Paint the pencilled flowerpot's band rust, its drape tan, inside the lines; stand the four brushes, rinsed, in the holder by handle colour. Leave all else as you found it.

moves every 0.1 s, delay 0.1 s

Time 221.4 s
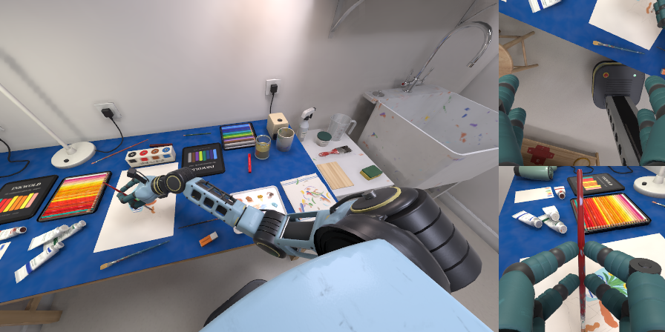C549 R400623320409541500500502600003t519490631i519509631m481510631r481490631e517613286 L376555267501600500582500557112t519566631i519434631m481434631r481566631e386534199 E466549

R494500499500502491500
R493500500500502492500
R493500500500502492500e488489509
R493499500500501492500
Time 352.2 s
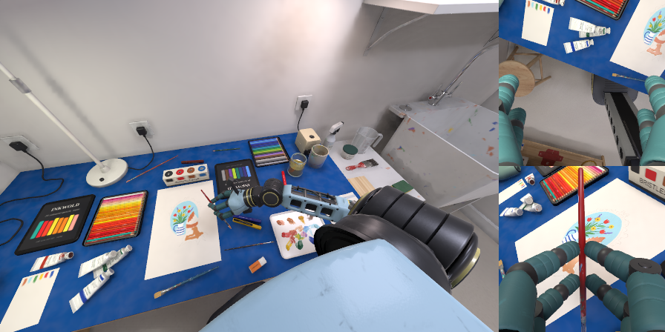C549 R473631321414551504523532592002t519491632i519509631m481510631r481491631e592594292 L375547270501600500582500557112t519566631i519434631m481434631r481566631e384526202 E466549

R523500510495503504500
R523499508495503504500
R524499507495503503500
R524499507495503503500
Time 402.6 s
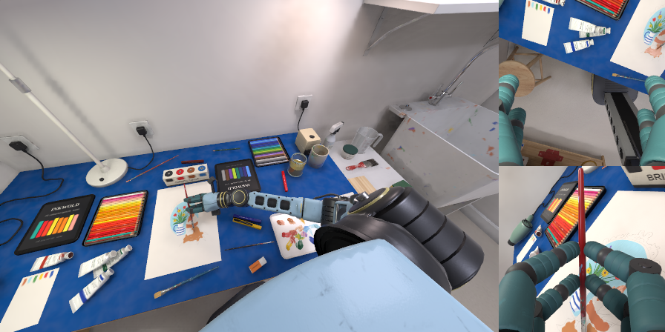C549 R442642330405531504525568569002t519491631i519509631m481510630r481491631e564606301 L375547269501600500582500557112t519566631i519434631m481434631r481566631e384526202 E466549

R499499502
R498500503
R497500504
R498501504
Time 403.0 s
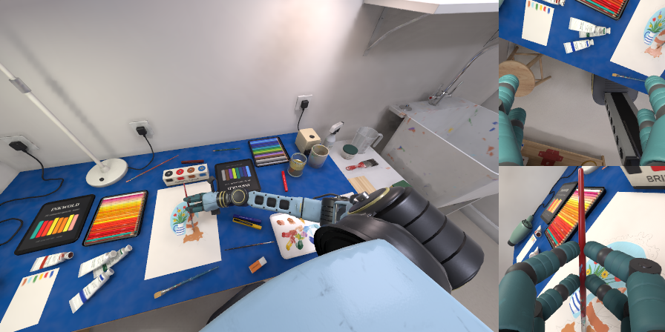C549 R441642330405531504525568569002t519491631i519509631m481510630r481491631e563606301 L375547269500600500582500557112t519566631i519434631m481434631r481566631e384526202 E466549

R498500503
R499500502
hold
hold
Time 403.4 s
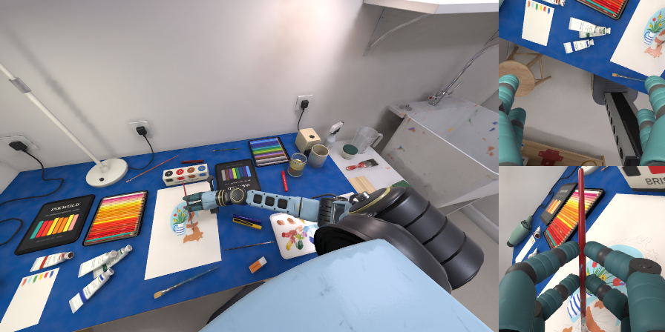C549 R440643331405531504525568569002t519491631i519509631m481510630r481491631e562606301 L375547269501600500582500557112t519566631i519434631m481434631r481566631e384526202 E466549

hold
R500499500
R500499501
R499499502
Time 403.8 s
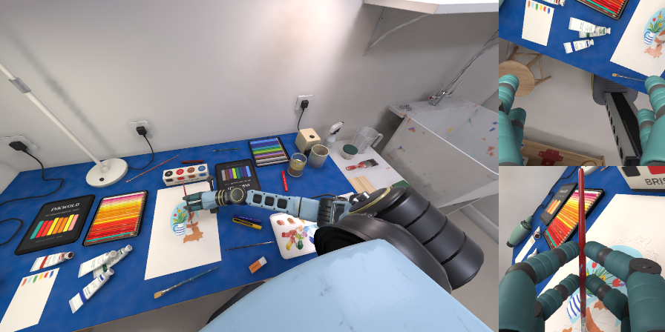C549 R440643332405531504525568569002t519491631i519509631m481510630r481491631e561606301 L375547269501600500582500557112t519566631i519434631m481434631r481566631e384526202 E466549

R499500502
R499499502
R499499502
hold
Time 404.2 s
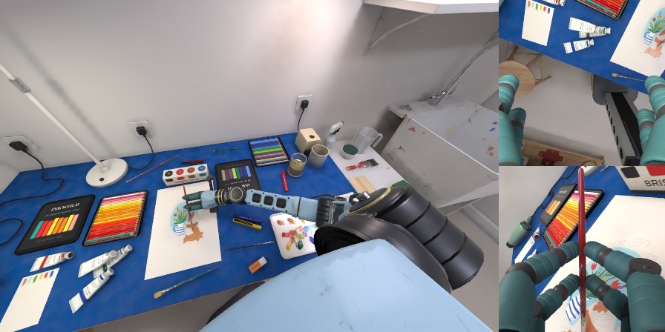C549 R440643333405531504525568569002t519491631i519509631m481510630r481491631e560606301 L375547269501600500582500557112t519566631i519434631m481434631r481566631e384526202 E466549

hold
hold
hold
R500500501
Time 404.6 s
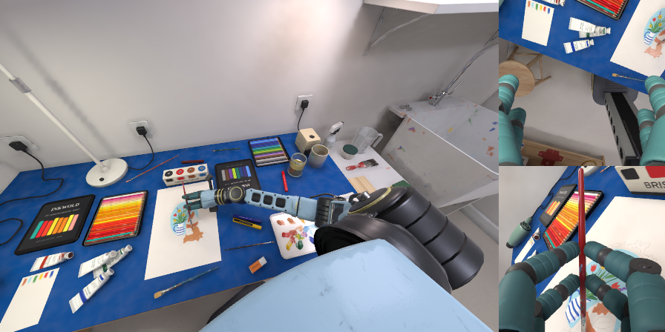C549 R439643333405531504525568569002t519491631i519509631m481510630r481491631e560606301 L375547269501600500582500557112t519566631i519434631m481434631r481566631e384526202 E466549

R499500502
R499499503
R499499503
hold
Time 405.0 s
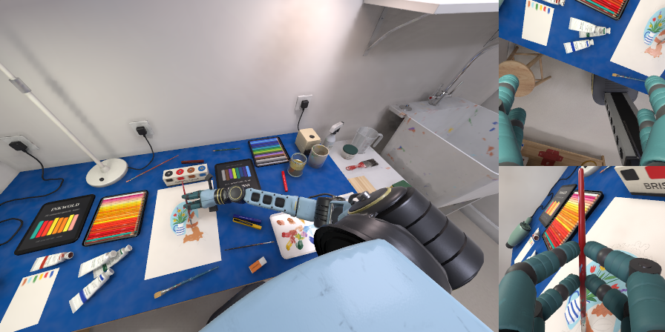C549 R439643334405531504525568569002t519491631i519509631m481510630r481491631e559606301 L375547269501600500582500557112t519566631i519434631m481434631r481566631e384526202 E466549

hold
hold
hold
R500499500
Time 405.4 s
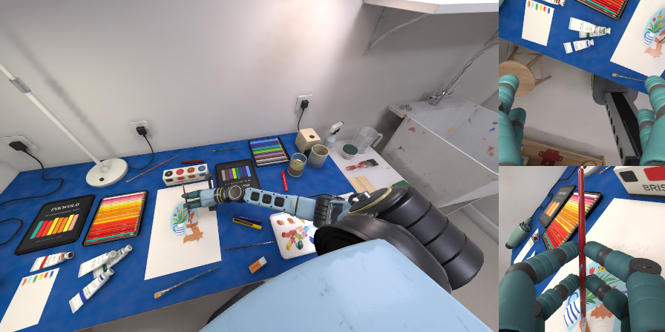C549 R439643334405531504525568569002t519491631i519509631m481510630r481491631e559606301 L375547269501600500582500557112t519566631i519434631m481434631r481566631e384526202 E466549

R499499501
hold
hold
hold
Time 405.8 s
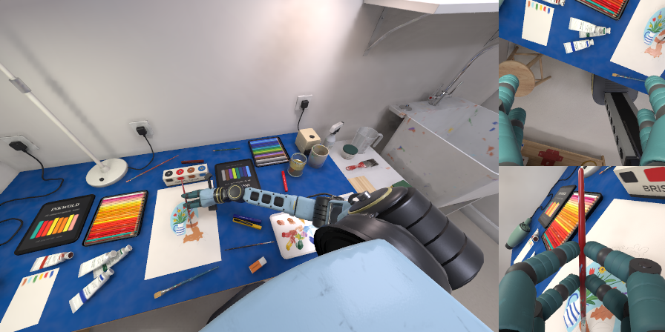C549 R438643334405531504525568569002t519491631i519509631m481510630r481491631e559606302 L375547269501600500582500557112t519566631i519434631m481434631r481566631e384526202 E466549

hold
R502499499
R504499499
R505499499
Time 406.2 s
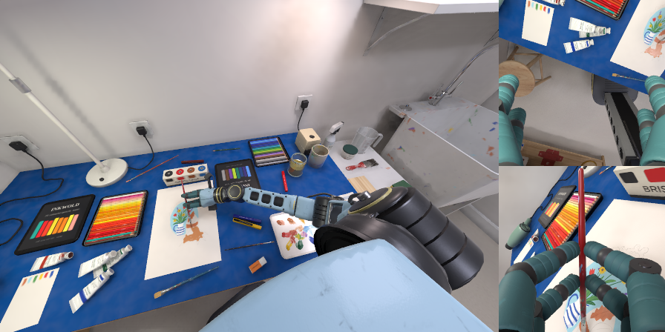C549 R438643334405531504525568569002t519491631i519509631m481510630r481491631e559606302 L375547269501600500582500557112t519566631i519434631m481434631r481566631e384526202 E466549

R505499500
R505499500
R505499501
hold
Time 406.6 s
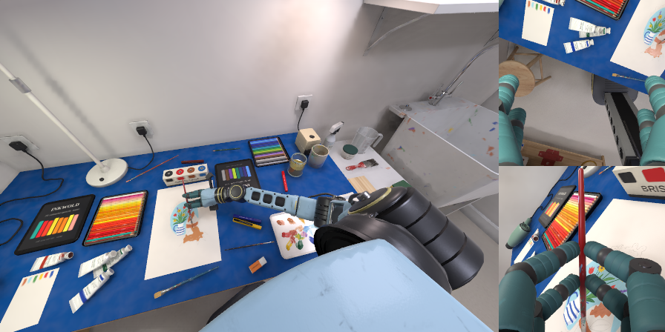C549 R440642334405531504525568569002t519491631i519509631m481510630r481491631e560606301 L375547269501600500582500557112t519566631i519434631m481434631r481566631e384526202 E466549

hold
hold
hold
R502500500
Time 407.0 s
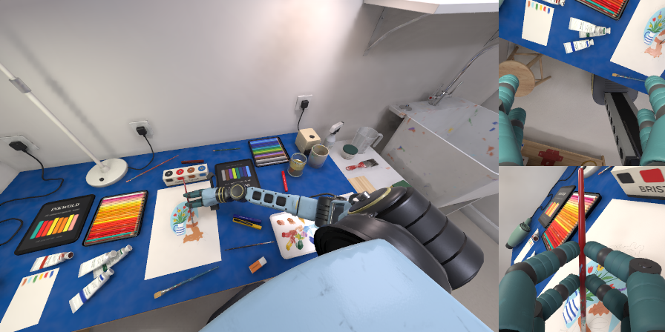C549 R440642335405531504525568569002t519491631i519509631m481510630r481491631e560606301 L375547269501600500582500557112t519566631i519434631m481434631r481566631e384526202 E466549

R503500500
R504500501
R504499501
R504499502
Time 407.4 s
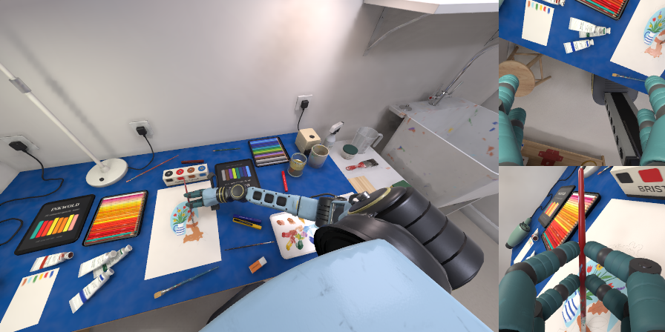C549 R441643335405531504525568569002t519491631i519509631m481510630r481491631e561606301 L375547269501600500582500557112t519566631i519434631m481434631r481566631e384526202 E466549

R504500502
hold
hold
hold
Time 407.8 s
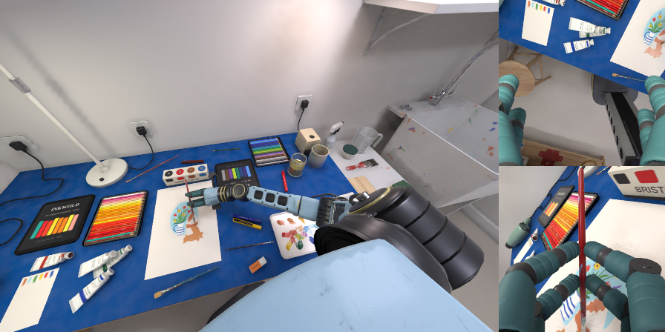C549 R442643336405531504525568569002t519491631i519509631m481510630r481491631e561606301 L375547269501600500582500557112t519566631i519434631m481434631r481566631e384526202 E466549

R502499501
R503499502
R504499503
R504499503
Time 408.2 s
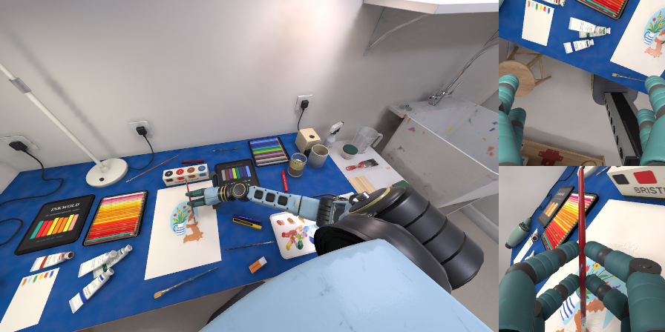C549 R442643336405531504525568569002t519491631i519509631m481510630r481491631e561606301 L375547269501600500582500557112t519566631i519434631m481434631r481566631e384526202 E466549

R504500503
R503500503
hold
hold
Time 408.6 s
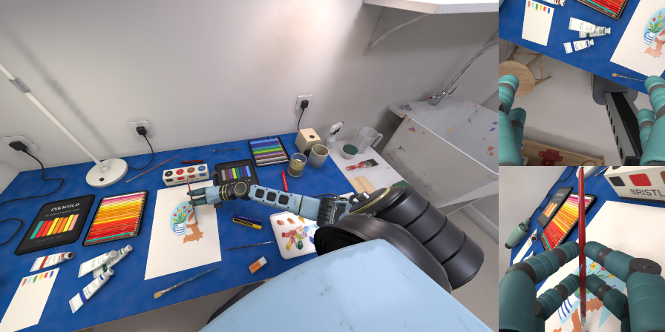C549 R443643337405531504525568569002t519491631i519509631m481510630r481491631e562606301 L375547269501600500582500557112t519566631i519434631m481434631r481566631e384526202 E466549

R501499500
hold
hold
hold
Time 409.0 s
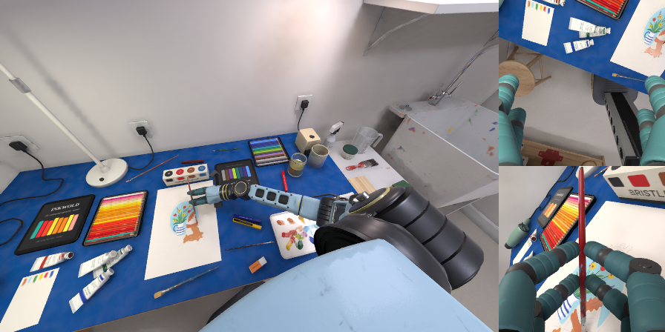C549 R443643338405531504525568569002t519491631i519509631m481510630r481491631e562606301 L375547269501600500582500557112t519566631i519434631m481434631r481566631e384526202 E466549

R502499498
R503499497
R503499496
R503499495
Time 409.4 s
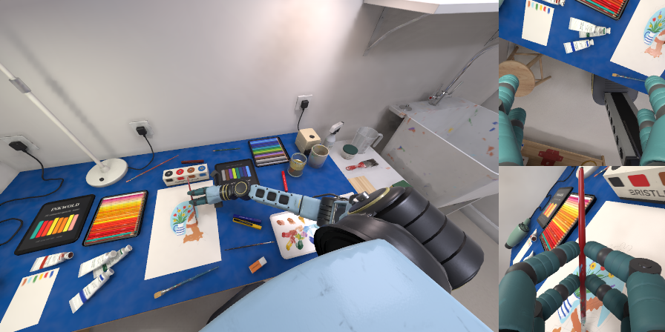C549 R444643337405531504526568569002t519491631i519509631m481510630r481491631e562606301 L375547269501600500582500557112t519566631i519434631m481434631r481566631e384526202 E466549

R503499495
R503499495
R502499496
hold
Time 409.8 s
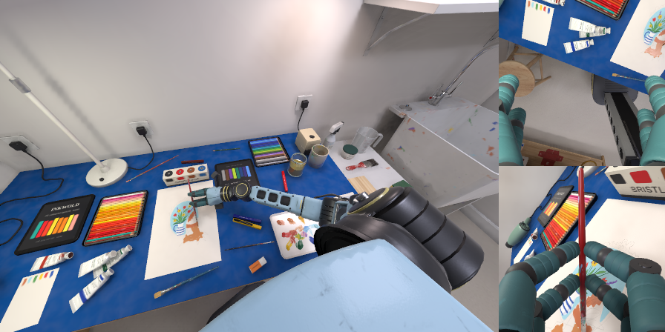C549 R444643336405531504525568569002t519491631i519509631m481510630r481491631e564606300 L375547269501600500582500557112t519566631i519434631m481434631r481566631e384526202 E466549

hold
hold
R502500499
R502500498
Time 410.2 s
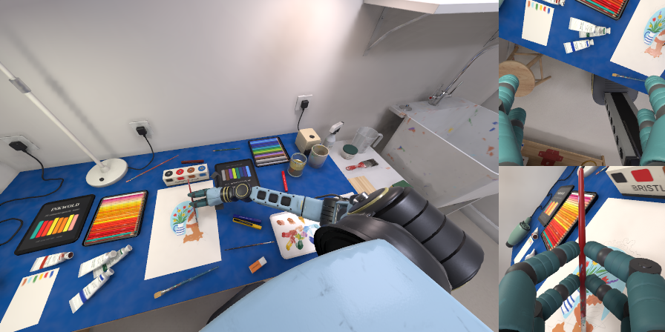C549 R444643335405531504525568569002t519491631i519509631m481510630r481491631e564606300 L375547269501600500582500557112t519566631i519434631m481434631r481566631e384526202 E466549

R503500497
R503499497
R503499496
R503499496
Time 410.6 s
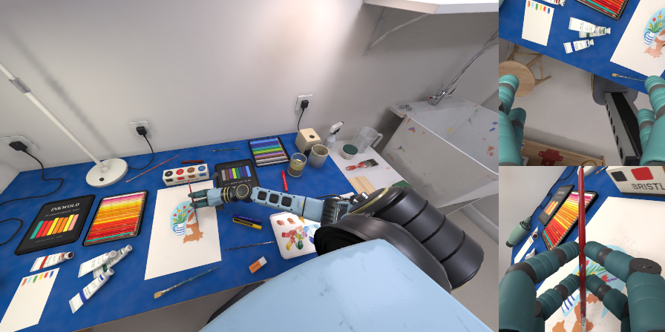C549 R445643335405531504526568569002t519491631i519509631m481510630r481491631e565606300 L375547269501600500582500557112t519566631i519434631m481434631r481566631e384526202 E466549

hold
hold
hold
hold
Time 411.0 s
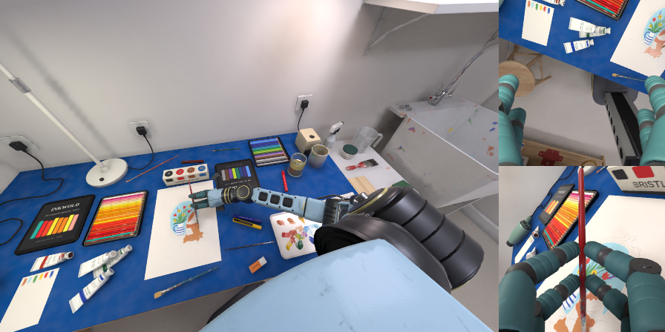C549 R446643334405531504526568569002t519491631i519509631m481510630r481491631e565606300 L375547269501600500582500557112t519566631i519434631m481434631r481566631e384526202 E466549

R501500498
R501499496
R502499495
R503499495
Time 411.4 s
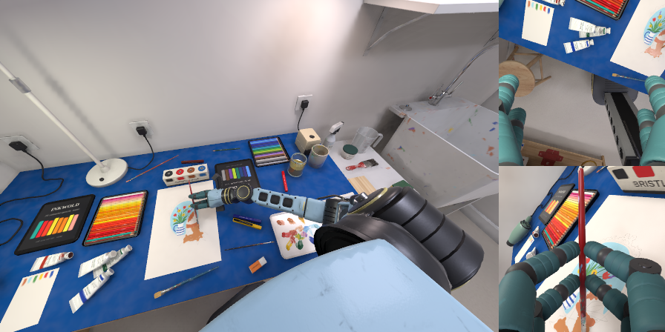C549 R446643333405531504525568569002t519491631i519509631m481510630r481491631e566606300 L375547269501600500582500557112t519566631i519434631m481434631r481566631e384526202 E466549

R503500496
R503500496
hold
hold
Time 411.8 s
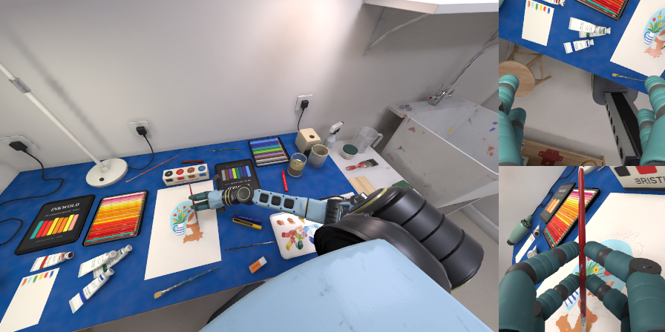C549 R446643332405531504525568569002t519491631i519509631m481510630r481491631e566606299 L375547269501600500582500557112t519566631i519434631m481434631r481566631e384526202 E466549

hold
hold
R502499498
R504498497
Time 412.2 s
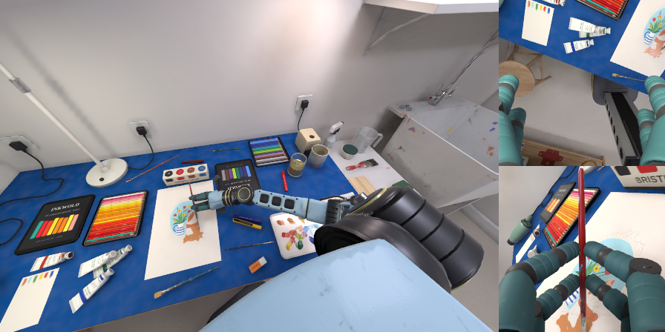C549 R446643332405531504525568569002t519491631i519509631m481510630r481491631e567606299 L375547269501600500582500557112t519566631i519434631m481434631r481566631e384526202 E466549

R505498497
R505498497
R504499496
R503500496
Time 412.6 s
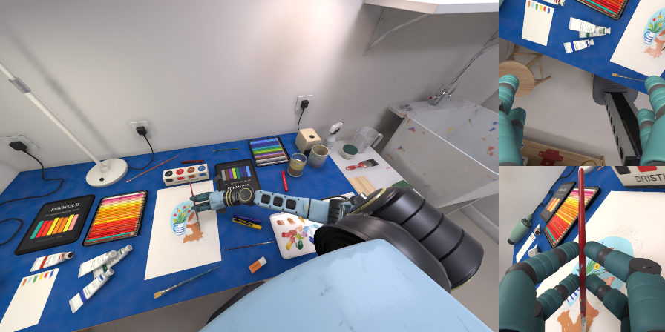C549 R448642331405531504526568569002t519491631i519509631m481510630r481491631e568605299 L375547269501600500582500557112t519566631i519434631m481434631r481566631e384526202 E466549

R503500497
hold
hold
hold
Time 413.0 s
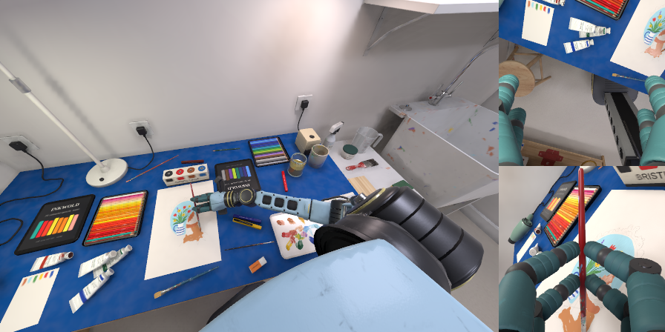C549 R448643330405531504525568569002t519491631i519509631m481510630r481491631e569605298 L375547269501600500582500557112t519566631i519434631m481434631r481566631e384526202 E466549

R502499499
R504500499
R505500499
R505500499
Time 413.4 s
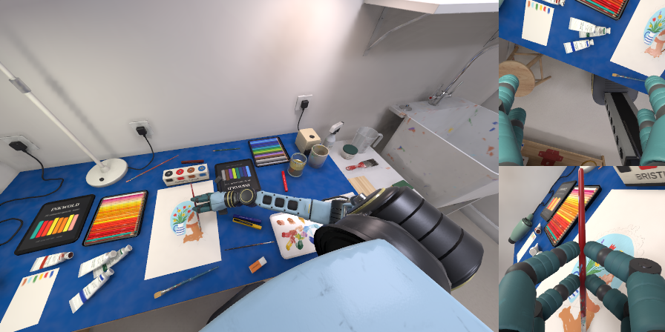C549 R449643330405531504526568569002t519491631i519509631m481510630r481491631e569605298 L375547269501600500582500557112t519566631i519434631m481434631r481566631e384526202 E466549

R505499499
R505499499
hold
hold
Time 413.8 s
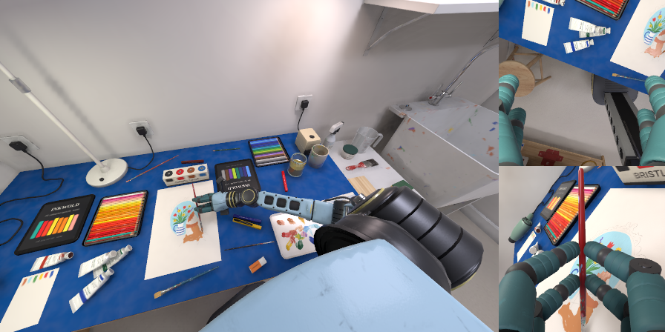C549 R450643330405531504526568569002t519491631i519509631m481510630r481491631e571605298 L375547270501600500582500557112t519566631i519434631m481434631r481566631e384526202 E466549

hold
R502499499
R503499499
R504499499
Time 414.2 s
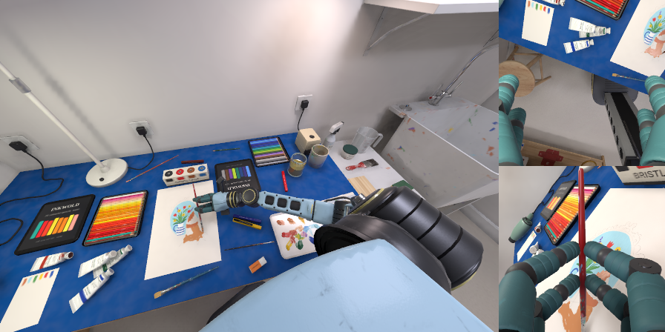C549 R451643330405531504525568569002t519491631i519509631m481510630r481491631e571605298 L375547270501600500582500557112t519566631i519434631m481434631r481566631e384526202 E466549

R504499499
R504499499
R504499499
R503499499
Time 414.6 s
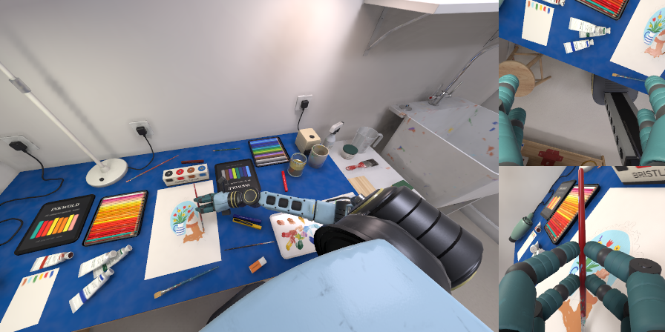C549 R452643330405531504526568569002t519491631i519509631m481510630r481491631e572604297 L375547270501600500582500557112t519566631i519434631m481434631r481566631e384526202 E466549

hold
hold
hold
R502500499
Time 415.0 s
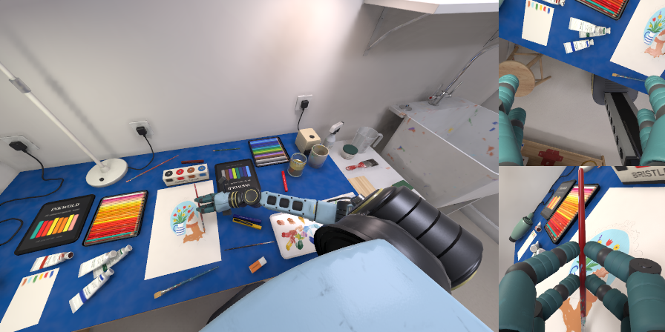C549 R452642330405531504525568569002t519491631i519509631m481510630r481491631e572604297 L375547270501600500582500557112t519566631i519434631m481434631r481566631e384526202 E466549

R503500498
R504500497
R504499497
hold
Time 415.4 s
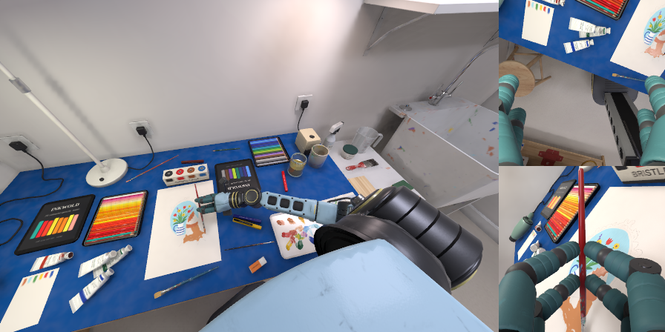C549 R453643329405531504525568569002t519491631i519509631m481510630r481491631e573604297 L375547269501600500582500557112t519566631i519434631m481434631r481566631e384526202 E466549

hold
hold
R500500500
R498500500
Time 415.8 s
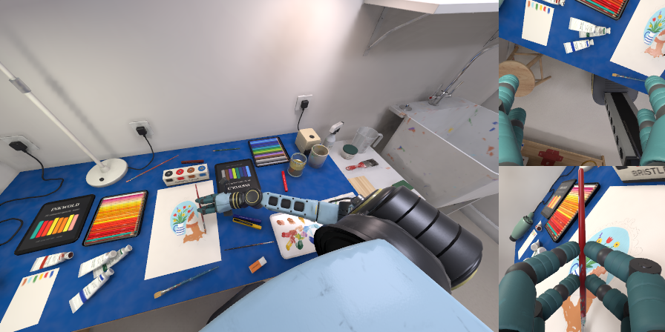C549 R453642329405531504525568569002t519491631i519509631m481510630r481491631e573604297 L375547270501600500582500557112t519566631i519434631m481434631r481566631e384526202 E466549

R497500500
R497500499
R497500499
R497500499
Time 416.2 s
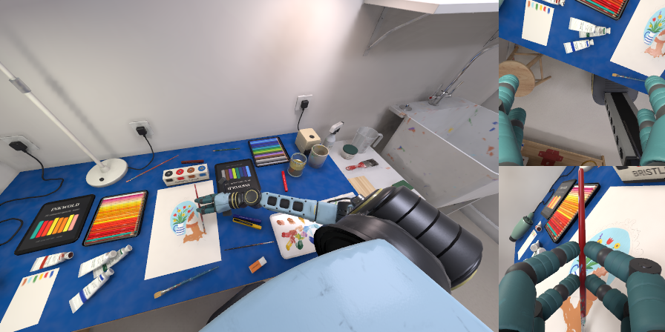C549 R452643329405531504525568569002t519491631i519509631m481510630r481491631e572605297 L375547270500600500582500557112t519566631i519434631m481434631r481566631e384526202 E466549

R498500499
hold
hold
hold
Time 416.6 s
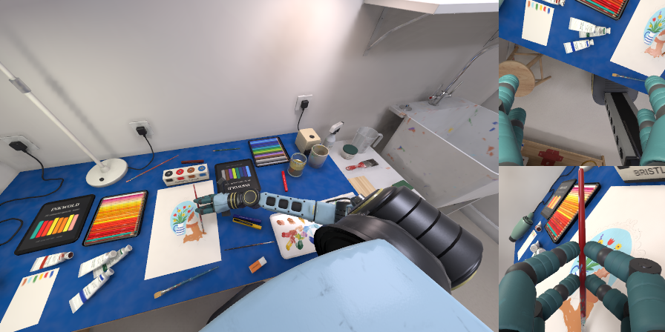C549 R451643329405531504525568569002t519491631i519509631m481510630r481491631e572605297 L375547270500600500582500557112t519566631i519434631m481434631r481566631e384526202 E466549

hold
R500499499
R498499499t500504499m500495498r500506497
R497499498
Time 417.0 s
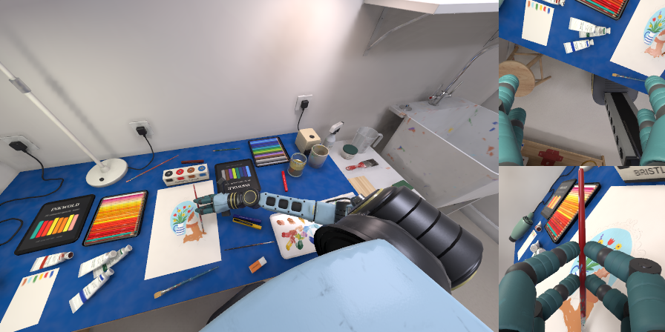C549 R451643329405531504525568569002t519491631i519509631m481510630r481491631e571605297 L375547270500600500582500557112t519566631i519434631m481434631r481566631e384526202 E466549

R497499498
R498500497
R499500497
hold
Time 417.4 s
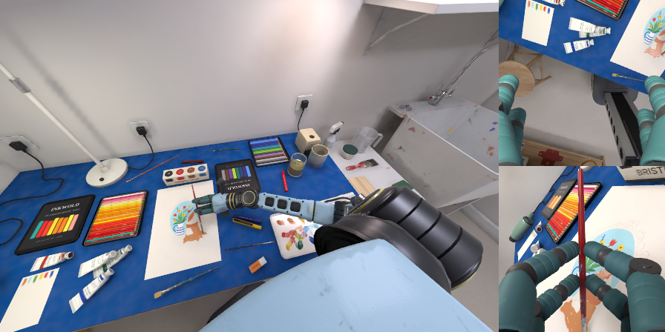C549 R450643328405531504525568569002t519491631i519509631m481510630r481491630e571605297 L375547270501600500582500557112t519566631i519434631m481434631r481566631e384526202 E466549

hold
hold
R500499498e500498504
R500499497
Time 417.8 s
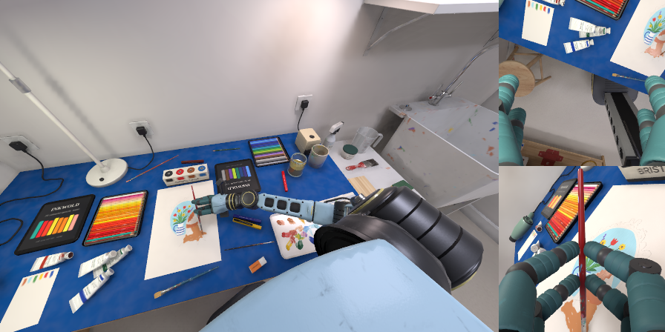C549 R450643328405531504525568569002t519491631i519509631m481510630r481491630e571605298 L375547270501600500582500557112t519566631i519434631m481434631r481566631e384526202 E466549

R500499496
R501499496
hold
R501499498
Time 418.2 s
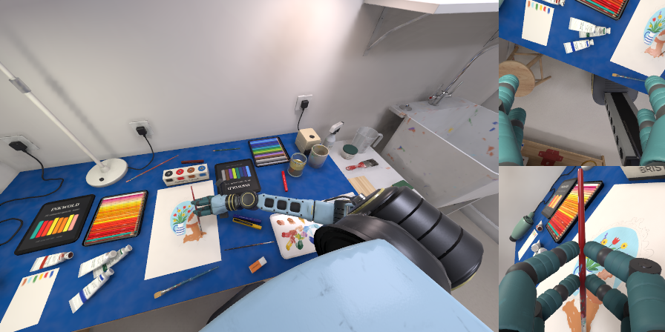C549 R450643327405531504525568569002t519491631i519509631m481510630r481491630e571604298 L375547269501600500582500557112t519566631i519434631m481434631r481566631e384526202 E466549

hold
hold
hold
R502499498
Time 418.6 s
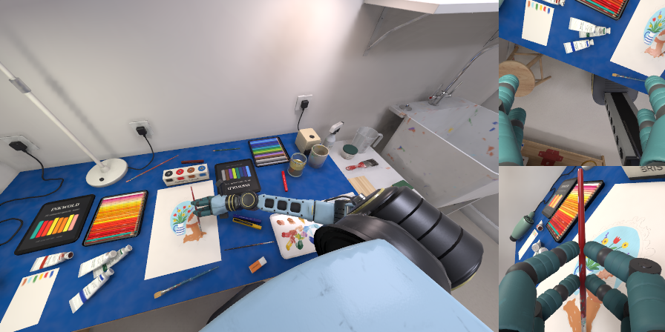C549 R450643327405531504525568569002t519491631i519509631m481510630r481491630e571604298 L375547270501600500582500557112t519566631i519434631m481434631r481566631e384526202 E466549

R503499497
R503500496
R503500496
R504500496
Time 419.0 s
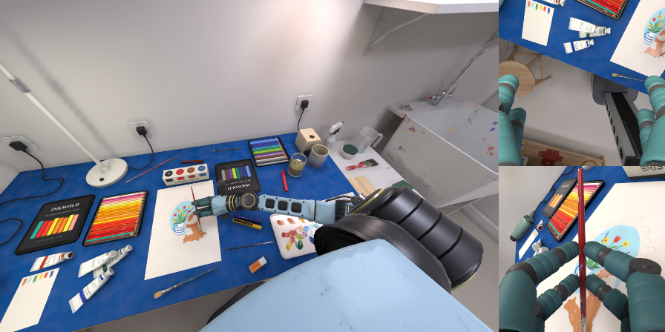C549 R450643326405531504526568569002t519491631i519509631m481510630r481491630e572604298 L375547269501600500582500557112t519566631i519434631m481434631r481566631e384526202 E466549

R504499496
hold
hold
R501499499
